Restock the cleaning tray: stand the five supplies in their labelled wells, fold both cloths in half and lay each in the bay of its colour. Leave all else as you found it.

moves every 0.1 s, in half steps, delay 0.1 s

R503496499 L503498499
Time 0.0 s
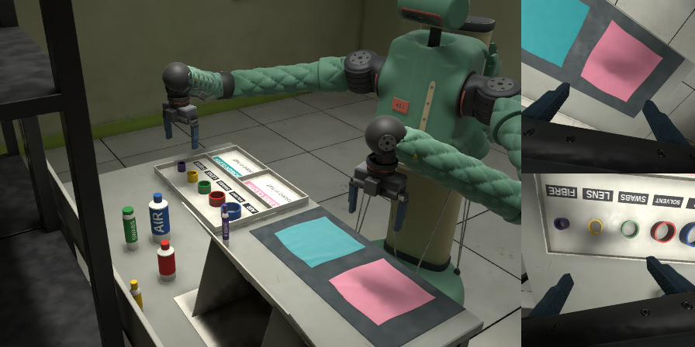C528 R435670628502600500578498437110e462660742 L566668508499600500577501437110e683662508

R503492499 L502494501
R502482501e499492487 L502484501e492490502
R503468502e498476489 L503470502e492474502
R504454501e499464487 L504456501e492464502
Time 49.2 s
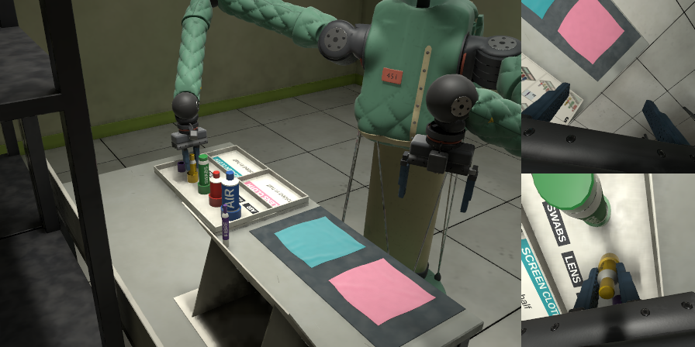C528 R442701641505599489416498446025e451572747 L585634472499600500589501455110e699629497

hold
hold
R503500500500500500517
hold
hold
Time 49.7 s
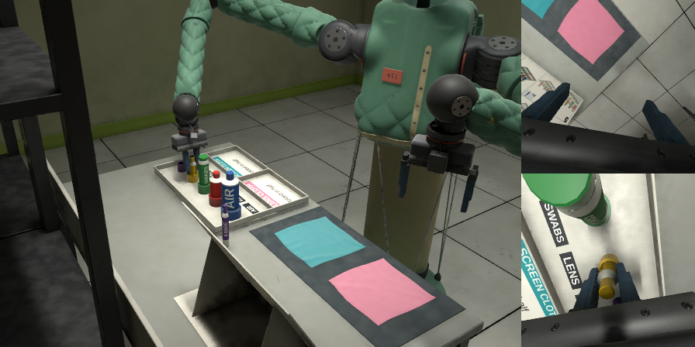C528 R442702641505599489416498446025e451573747 L585634472499600500589501455110e699629497

hold
hold
hold
R504482502
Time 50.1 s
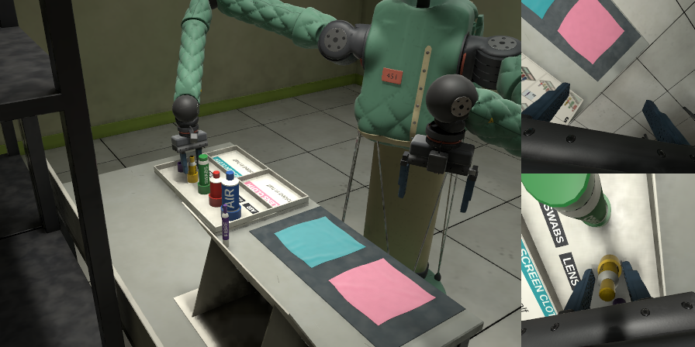C528 R442702640505599489416498446042e451574747 L585634472499600500589501455110e699629497

R504464502e504500507
R503438500
R503412500
R506394495503500500500
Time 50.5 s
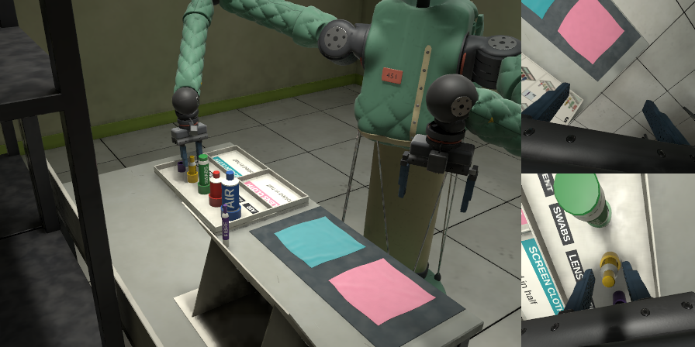C528 R443693640505599489416498446042e453571749 L585634472499600500589501455110e699628497

R510388482506500503500
R517396460507500504503
R523418437507500504500
R530444417508500503500
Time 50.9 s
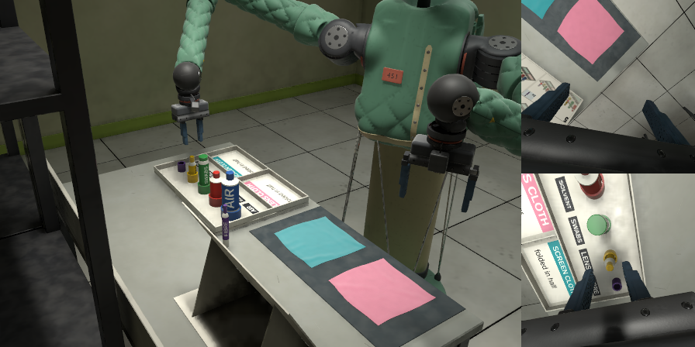C528 R445671634503600492416498446042e457563752 L585634472499600500589501455110e699628497

R536468409508500503500
R537482411507500504495
R535488420505500506500
R528490433504500504500
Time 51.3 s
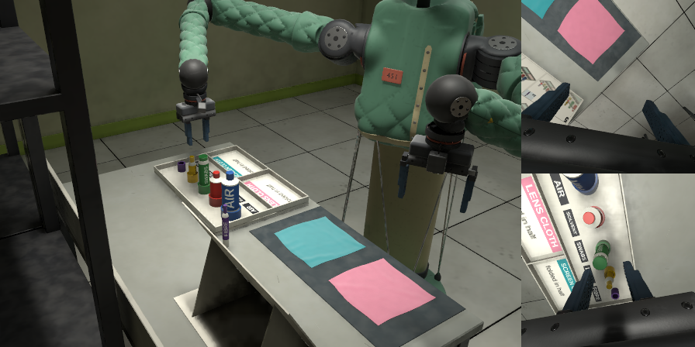C528 R452665616500600498416499445042e446585742 L585634472499600500589501455110e698628497

R527492436506500503500
R529496432506500503500e472674397
R529502426507500504500e478656389
R532504418505500506500
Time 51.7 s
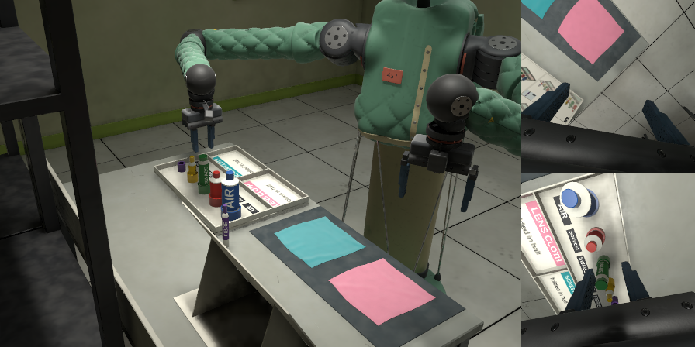C528 R458664601498600502416499446040e439617727 L585634472499600500589501455110e699628497

R535506412505500506500
R538508404507500504500
R537506402508500506500
R536506401508500506500e508560353
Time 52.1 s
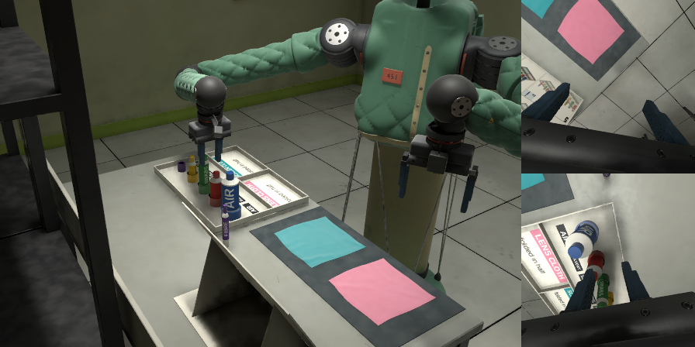C528 R465666582495600507416499446040e437642700 L585634472499600500589501455110e699628497

R537510405508500506500e503520369
R540516408507500507500e502498377
R540522408505498506500e504488384
R531526419504500504500e503478401
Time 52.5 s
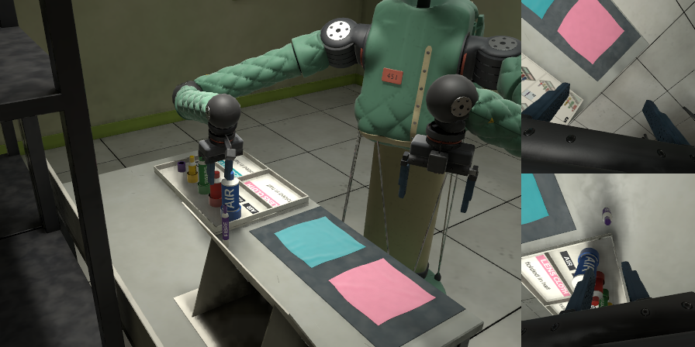C528 R473670561490599513416499445040e439648672 L585634472499600500589501455110e699628497

R522528441503500503500e501474428
R511522468501500501500e500480459
R505510490
hold
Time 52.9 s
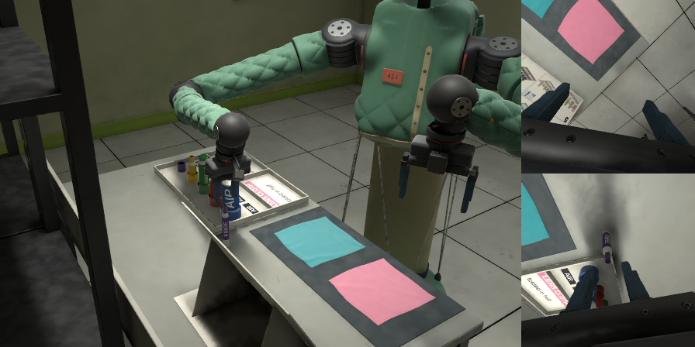C528 R477676550488598516416499445040e439643658 L585634472499600500589501455110e699628497

hold
hold
R500520500e500496492
R500544500e497486494
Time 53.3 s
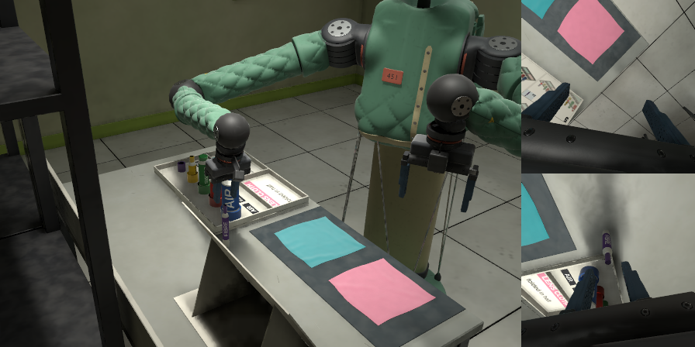C528 R477676550488598515416499445040e439642658 L585634472499600500589501455110e699628497

R501556501e496480493
R504560502e499488490
R503552500e503504489
R503540500500500500500
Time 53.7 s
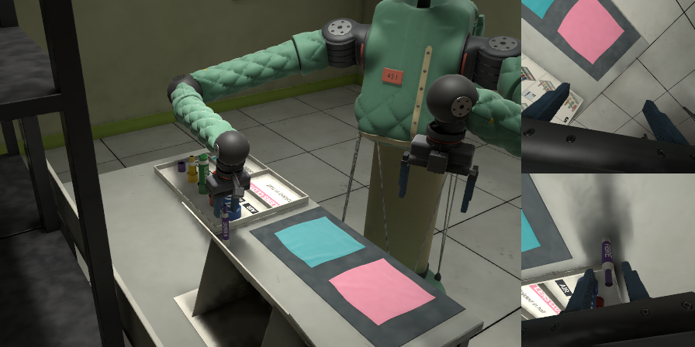C528 R477689550488598516416499445040e437638659 L585634472499600500589501455110e699628497

R501526501
R501514501
R503504500
hold
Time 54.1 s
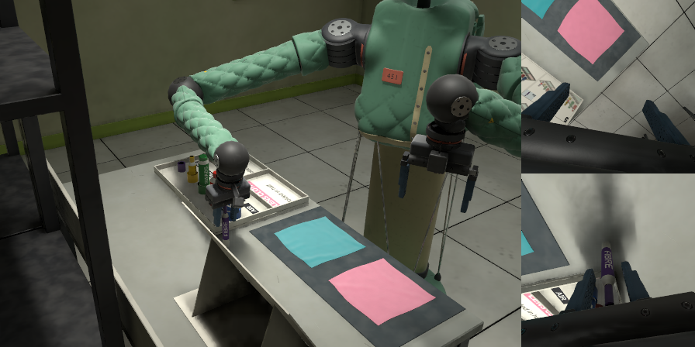C528 R476694550488598516416499445040e438640659 L585634472499600500589501455110e699628497

R503496500500500500474
hold
hold
hold
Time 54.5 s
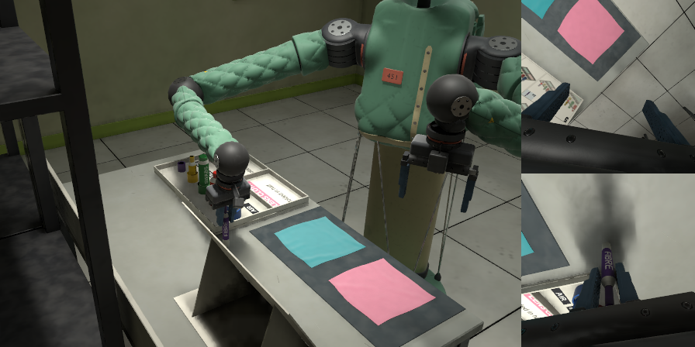C528 R477694549488598516416499445017e438640659 L585634472499600500589501455110e699628497

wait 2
R503494503
R503476503
R501454501
R500434500e495472486
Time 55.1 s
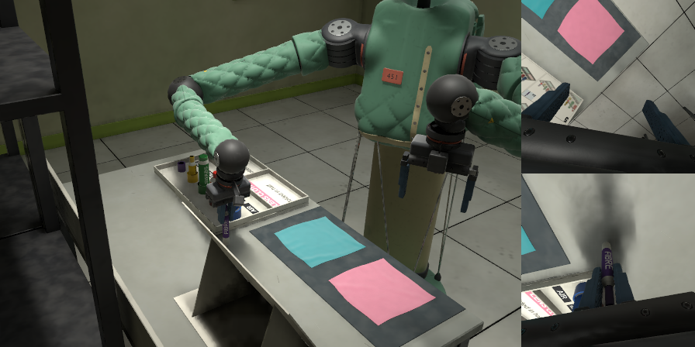C528 R477691550488598516416499445017e438640659 L585634472499600500589501455110e699628497

R501428501e491452481
R501434501e492456483
R501452501
R501472501
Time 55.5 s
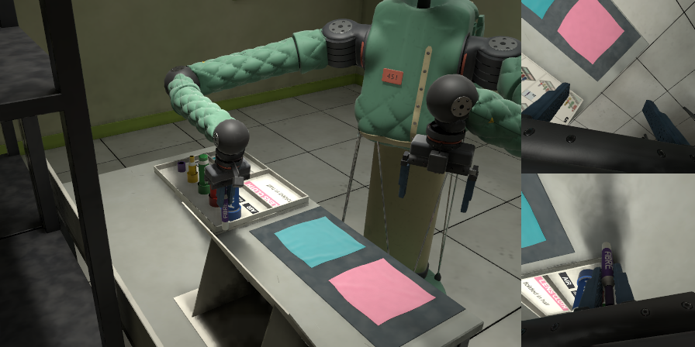C528 R477678550488598516416499445017e436631658 L585634472499600500589501455110e699628497

hold
hold
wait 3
R504496502
hold
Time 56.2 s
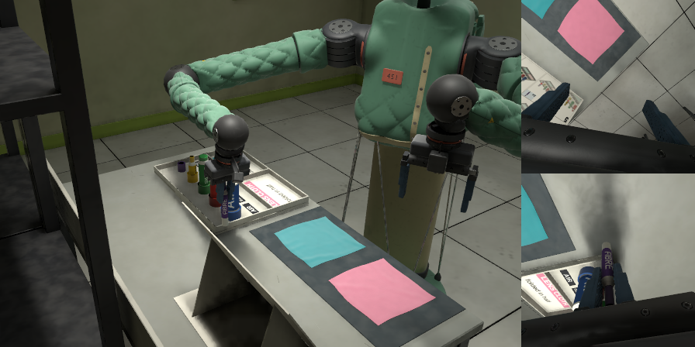C528 R476677550488598516416499445017e435630658 L585634472499600500589501455110e699628497

hold
hold
R481492515
R458488531
R435488550
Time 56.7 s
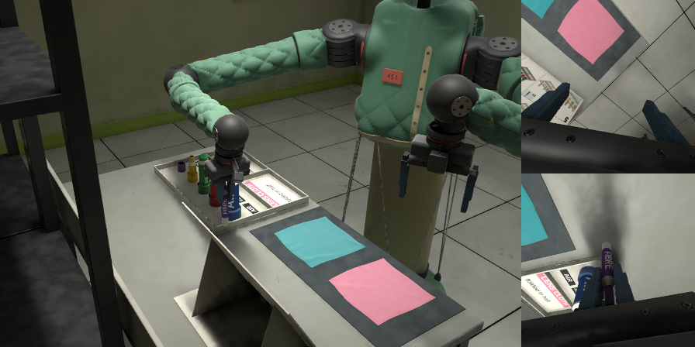C528 R475676550488598516416499445017e435629659 L585634472499600500589501455110e699628497

R423490564
R418492574
R423494575
R428494578
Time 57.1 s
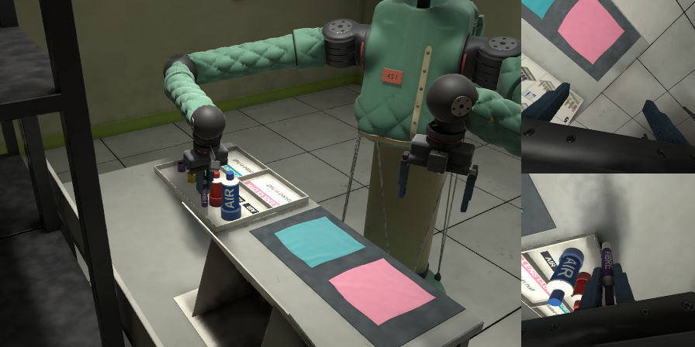C528 R459675563488598516416499445017e432625676 L585634472499600500589501455110e699628497

R435492580
R436492590
R439492598
R449494600499500501500
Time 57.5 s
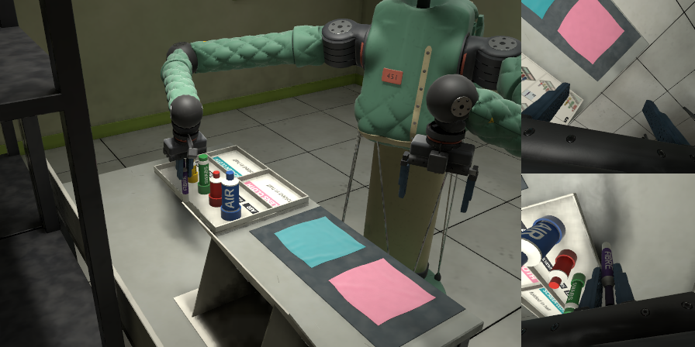C528 R444674580488598516416499445017e432620697 L585634472499600500589501455110e699628497

R453496602
R461498602
R470498602
R475496605
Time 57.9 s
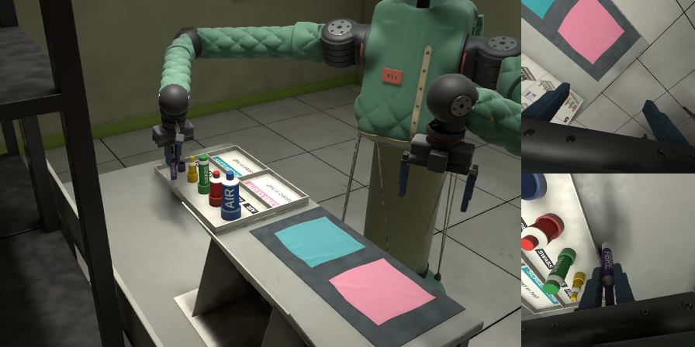C528 R433674601488598515416498445017e436612719 L585634472499600500589501455110e699628497

R481496608
R488496610
R494500613
R499506616e547454582
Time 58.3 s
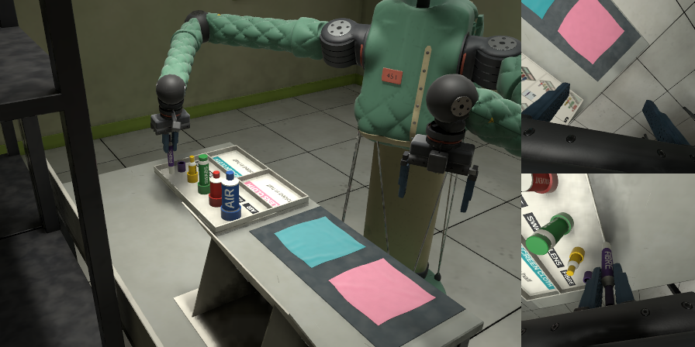C528 R428674624488598515416498445017e444601740 L585634472499600500589501455110e699628497

R506512615e550460577
R515514609e551460572
R518516598e546460558
R518516568e530472535
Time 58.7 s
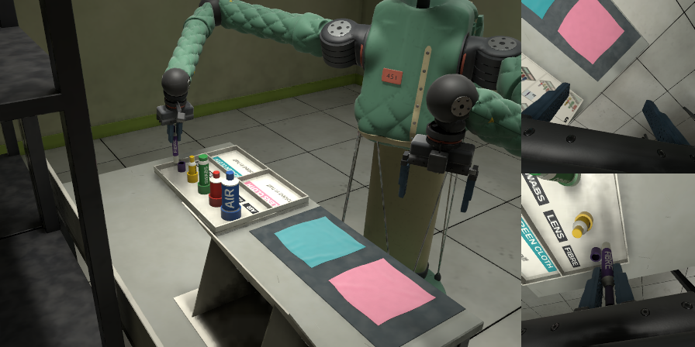C528 R428677648488598515416498445017e456590759 L585634472499600500589501455110e699629497

R513516540e512490513
R506510519
hold
hold
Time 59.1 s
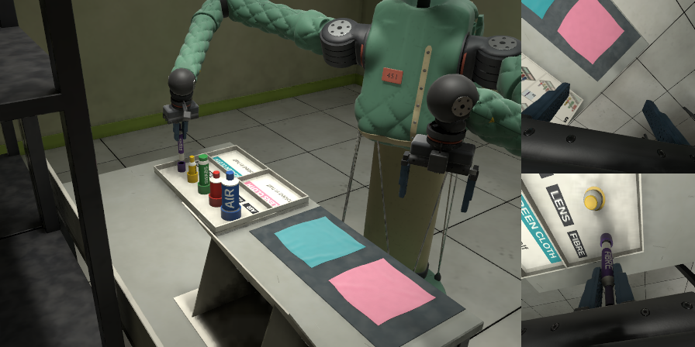C528 R430681659488598515416498445017e461585766 L585634472499600500589501455110e699629497

hold
R501506501
R500518503
R501528501
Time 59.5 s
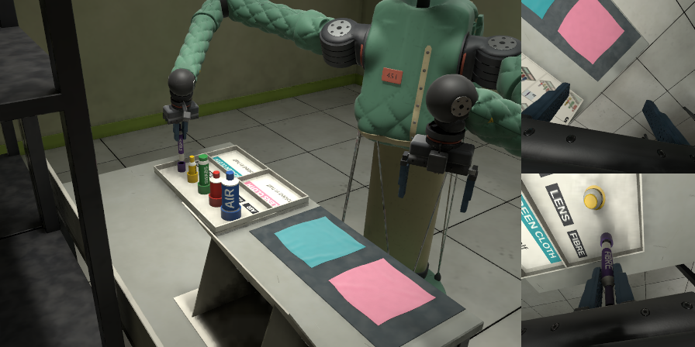C528 R430682659488598515416498445017e461585766 L585634472499600500589501455110e699629497

R500530500
R501530501
R501526501
R501516501
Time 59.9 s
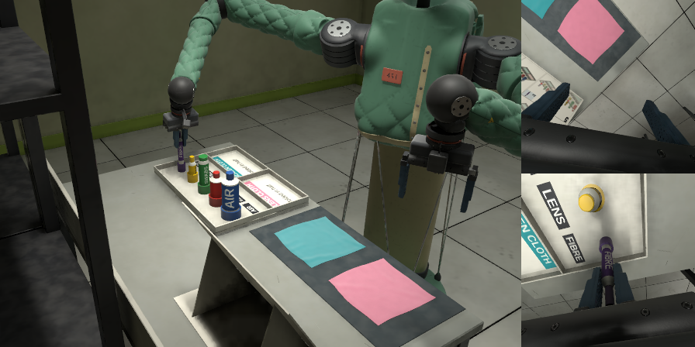C528 R430689659488598515416498445017e459586764 L585634472499600500589501455110e699629497

hold
hold
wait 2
R503496500500500500517
hold
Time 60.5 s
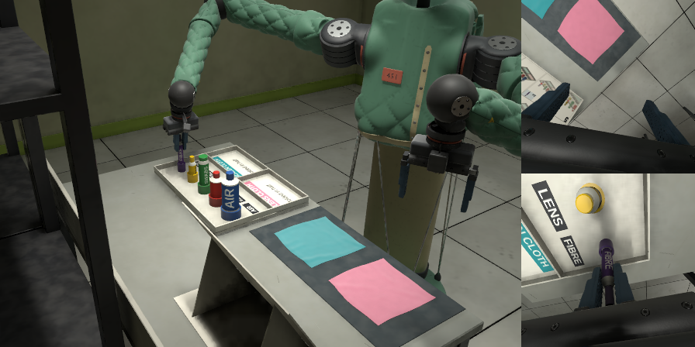C528 R430691659488598515416498445017e459586763 L585634472499600500589501455110e699629497

hold
hold
R501494501
R501478501
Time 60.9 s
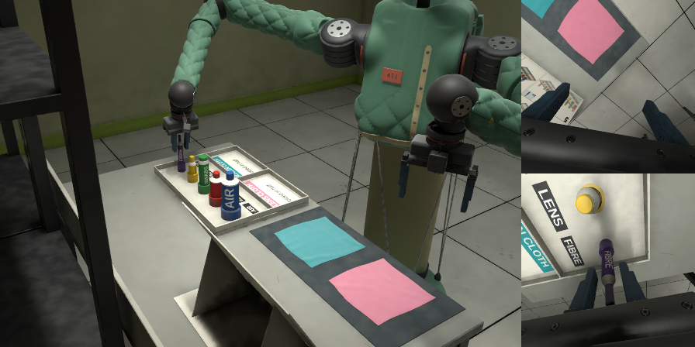C528 R430691659488598515416498445034e459586763 L585634472499600500589501455110e699629497

R503458503
R500428506e512498516
R501410501499500501503
R525418477499494501500
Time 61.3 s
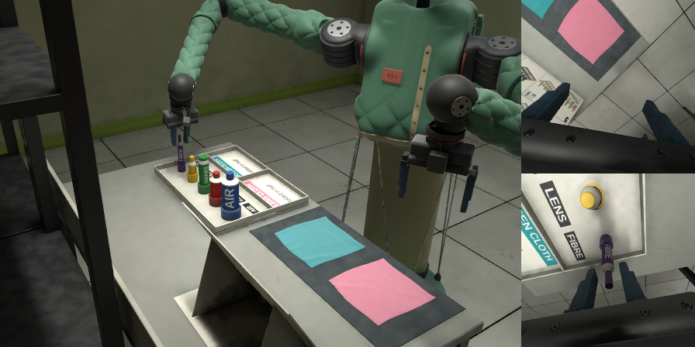C528 R429683659488598515416498445034e461585766 L585634472499600500589501455110e699628497

R551440449500490500506
R565460429501486499500
R568470420501486499503
R572474422500486500500
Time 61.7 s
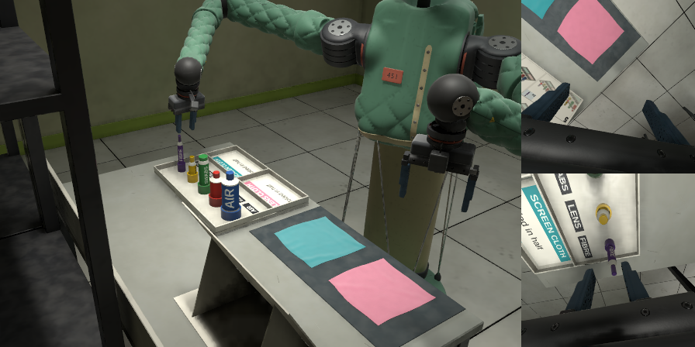C528 R438669650487598514420498440040e459586764 L585634472499600500589501455110e699629497

R575476425500488500503
R576476426500488500500
R577476425500486500504
R577476422500486500500
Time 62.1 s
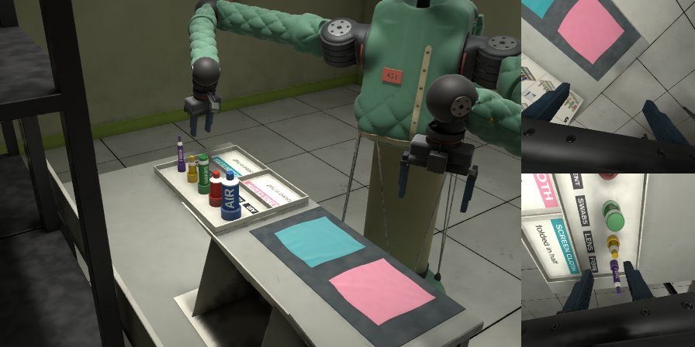C528 R453665634485598513426498432046e450594751 L585634472499600500589501455110e699628497

R575478419500486500500
R572482419500486500500
R570484423500486500500
R570484426500486500500e461548380
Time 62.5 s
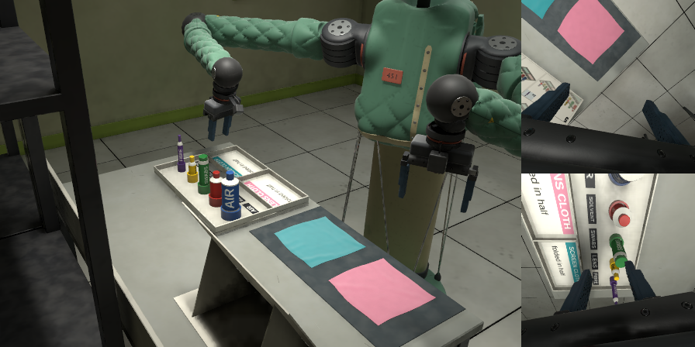C528 R469661617484598511434498425050e439605730 L585634472499600500589501455110e699628497

R575480422500486500500
R573484420500486500500
R576492418500486500500
R578494419500486500500
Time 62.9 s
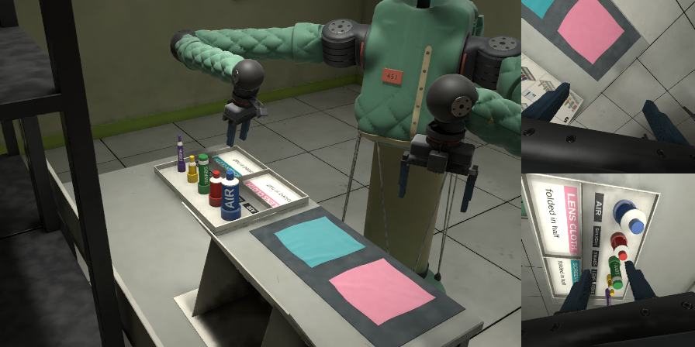C528 R484658601483598510442498419050e433615705 L585634472499600500589501455110e699628497

R579492420500486500500e493522355
R572494427500488500500e496486373
R563498433499488499500e502476385
R550506451499490499500e504476414
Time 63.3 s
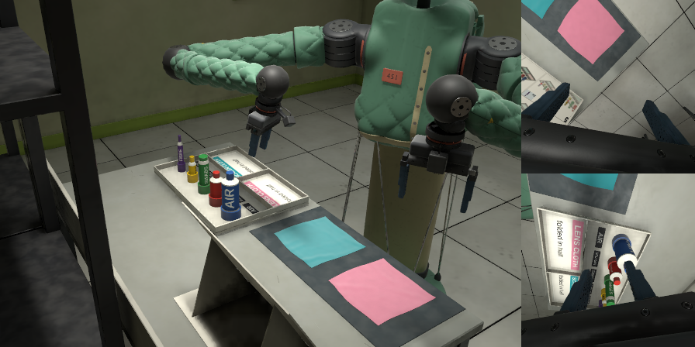C528 R500657584482598508450498413050e431618676 L585634472499600500589501455110e699628497

R534510469500494500500e502482443
R516506485e502492468
R507500496497498500500e500498489
hold
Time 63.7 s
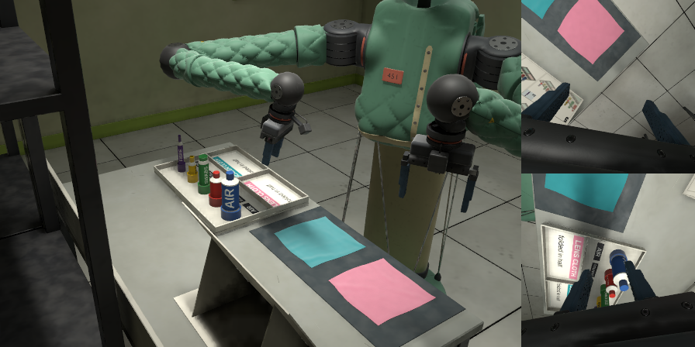C528 R507659576482598508454499411050e432614664 L585634472499600500589501455110e699628497

hold
R501498501
B500502492
B499505479
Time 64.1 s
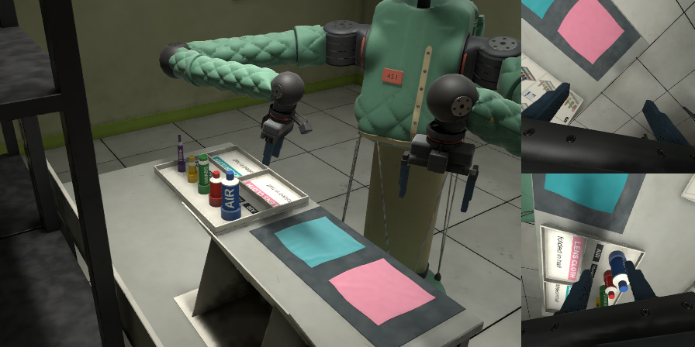C528 R507659576482598506455497411050e432614664 L585634472499600500589501455110e699628497

B499509464
B499513452
B498516441
B498517434
